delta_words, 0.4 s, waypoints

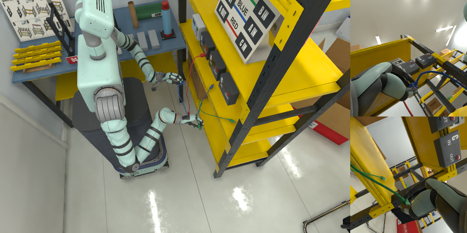R 84 980 509, 58 78 -24, 82 -56 15, 9, tips 14 31 103, 18 52 105, 4 53 104. L -13 902 754, 88 27 -39, -25 96 10, 9, tips 14 -30 104, 18 -52 105, 4 -52 105. Base. Camera 1829, -4 86 50, 100 5 0

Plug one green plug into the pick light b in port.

R right 3 down 2 near 5 tipaway 0 close 9t501513495i499490496m500496498 L right 3 near 6 tipaway 0 close 9t500489496i499507498m500504498 B500500499
